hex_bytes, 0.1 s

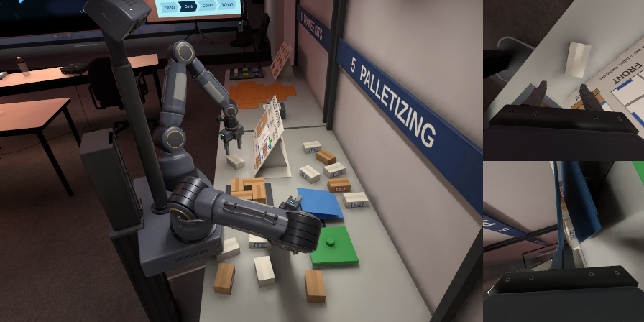R 178 841 922, 50 12 86, -22 97 0, 1. L -95 788 1250, 0 100 0, 76 1 65, 66. Base. Camera 919, -4 57 82, 100 7 0

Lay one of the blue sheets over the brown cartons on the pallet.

7DE7BA7EA7F57C87FAFFF80080080080080080066E800800800
